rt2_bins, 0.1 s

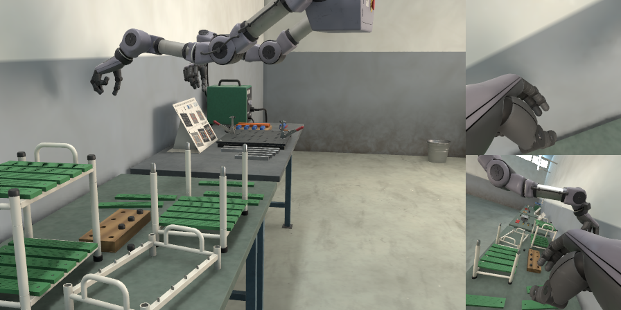R 568 -88 412, -31 34 -89, 10 94 33, 34, tips 15 22 124, 23 71 126, 5 71 125, -11 40 66, -27 38 60. L 769 233 414, 19 -15 -97, -94 -32 -13, 34, tips 15 -22 125, 23 -71 125, 5 -71 125, -11 -40 66, -27 -37 59. Base. Camera -341 1638 556, 40 -89 -21, -91 -41 0

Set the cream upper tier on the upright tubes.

0 128 128 128 128 128 128 166 128 128 128 128 128 128 128 128 128 128 128 128 128 128 128 128 128 128 128 128 128 164 128 128 128 128 128 128 128 128 128 128 128 128 128 128 128 130 130 134
